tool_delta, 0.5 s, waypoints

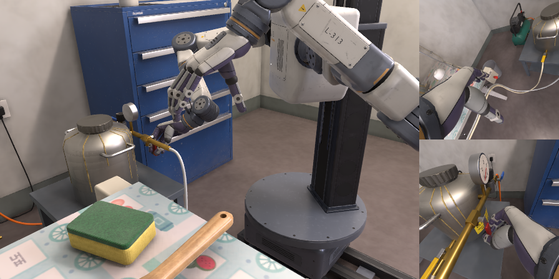R -203 502 1025, -49 71 -51, -71 2 70, 9, tips 15 37 123, 21 58 125, 4 63 125, -12 55 122, -28 56 109. L -8 202 575, 0 100 0, 99 0 13, 96, tips 15 12 123, 21 -106 124, 4 -106 125, -13 -107 122, -28 -104 102. Base. Camera 621, -2 42 91, 100 4 0

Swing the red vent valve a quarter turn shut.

R500496498506500506491t502517494i500490496m500493497r500499500l500499500 L500500500 B500500500
